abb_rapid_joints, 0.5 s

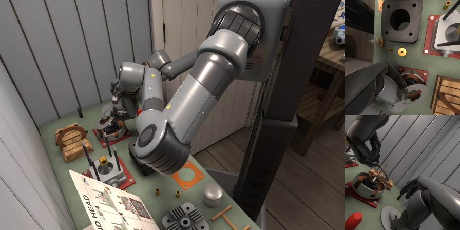R joints 3 33 -48 107 -9 -21 36, 505 -8 89, 39 31 -87, 68 54 50, 64, tips 17 6 124, 27 86 125, 6 87 125, -13 40 67. L joints 23 62 -59 133 34 -71 -100, 467 153 121, 82 -4 -58, 57 19 80, 0, tips 16 -41 123, 24 -53 125, 6 -53 124, -14 -43 56. Torso joints 746. Base. Camera 69 783 743, 20 -72 -66, -97 -25 -2
T_ROB_R: MoveAbsJ [2.9,32.9,-48.3,107.4,-9.0,-20.7,35.8], vmax, fine, tool0;
T_ROB_R: g_MoveTo 63.7;
T_ROB_R: Set_thumb [17.4,6.3,123.6];
T_ROB_R: Set_index [27.2,86.4,124.7];
T_ROB_R: Set_middle [5.6,86.7,124.7];
T_ROB_R: Set_ring [-13.1,40.0,66.6];
T_ROB_L: MoveAbsJ [23.0,61.6,-58.8,132.9,33.9,-71.0,-100.3], vmax, fine, tool0;
T_ROB_L: g_MoveTo 0.0;
T_ROB_L: Set_thumb [16.4,-40.8,123.2];
T_ROB_L: Set_index [24.0,-53.3,124.7];
T_ROB_L: Set_middle [5.6,-53.2,123.9];
T_ROB_L: Set_ring [-13.6,-43.0,56.5];
Set_torso [746.1];
Set_base [0.0,0.0,0.0];

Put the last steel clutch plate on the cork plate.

T_ROB_R: g_MoveTo 63.8;
T_ROB_R: Set_thumb [17.3,5.8,123.6];
T_ROB_R: Set_index [26.9,86.5,124.7];
T_ROB_R: Set_ring [-13.3,40.6,65.9];
T_ROB_L: MoveAbsJ [25.0,61.9,-66.4,132.4,25.0,-71.4,-110.1], vmax, fine, tool0;
T_ROB_L: g_MoveTo 0.5;
T_ROB_L: Set_thumb [20.4,-67.1,111.0];
T_ROB_L: Set_index [23.1,-37.6,117.7];
T_ROB_L: Set_middle [5.6,-41.0,117.2];
T_ROB_L: Set_ring [-13.5,-43.2,56.5];
